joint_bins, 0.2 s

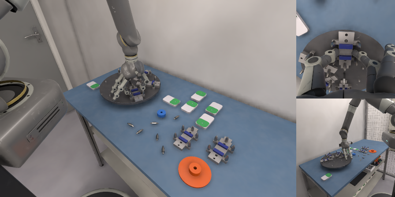R joints 27 48 9 110 -24 27 -132, 528 -169 73, 0 0 -100, -50 87 0, 36, tips 0 -31 175, 30 117 164, 0 28 177, -30 117 164. Torso joints 941. Base. Camera -147 -376 556, 78 16 -61, 17 -98 -5

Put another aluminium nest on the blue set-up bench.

126 123 126 129 133 131 122 35 128 128 128 128 125 131 128 128 128 128 125 131 128 128 128 128
